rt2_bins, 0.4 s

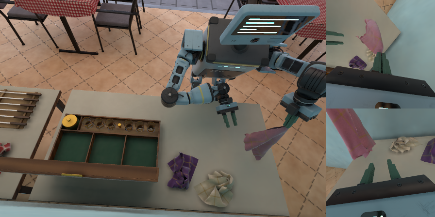R 489 4 161, 87 30 -38, 33 -94 0, 37. L 597 114 419, 32 11 -94, 85 40 34, 2. Base. Camera 918 -418 1022, -50 3 -86, -5 100 6

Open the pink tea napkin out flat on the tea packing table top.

0 135 146 139 128 128 105 165 128 128 128 128 128 128 254 128 128 128
